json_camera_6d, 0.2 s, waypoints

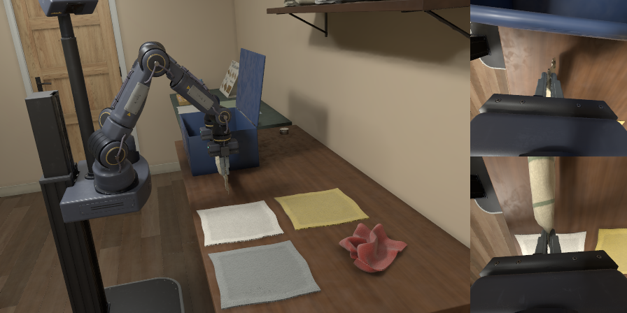R -38 57 1610, 8 94 33, 97 -14 17, 4. L -84 -13 1819, 8 94 33, 97 -14 17, 8. Base. Camera 711, -8 -94 -33
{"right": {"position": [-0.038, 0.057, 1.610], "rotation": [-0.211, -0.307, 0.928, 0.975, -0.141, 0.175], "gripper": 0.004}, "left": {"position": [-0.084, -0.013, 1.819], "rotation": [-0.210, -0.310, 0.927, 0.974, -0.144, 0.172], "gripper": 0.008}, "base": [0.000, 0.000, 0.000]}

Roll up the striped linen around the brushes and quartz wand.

{"right": {"position": [-0.038, 0.057, 1.610], "rotation": [-0.211, -0.307, 0.928, 0.975, -0.141, 0.175], "gripper": 0.002}, "left": {"position": [-0.084, -0.013, 1.819], "rotation": [-0.210, -0.310, 0.927, 0.974, -0.144, 0.172], "gripper": 0.005}, "base": [0.000, 0.000, 0.000]}
